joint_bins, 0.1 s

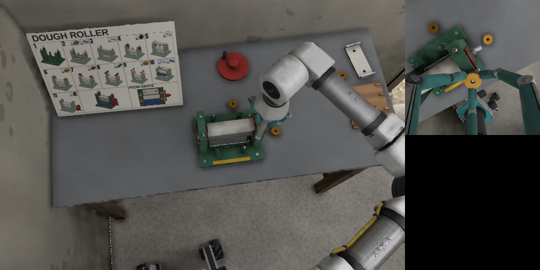R joints 84 73 -79 100 -92 94 8, 473 -378 177, 0 0 -100, -95 -33 0, 22, tips 0 -17 198, 16 9 199, -15 8 199. Torso joints 370. Base. Camera 182 -110 1179, 30 -9 -95, -30 -95 0

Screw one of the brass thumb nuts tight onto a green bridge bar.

126 128 130 128 128 128 174 11 128 128 128 128 128 128 128 128 128 128 128 128 128
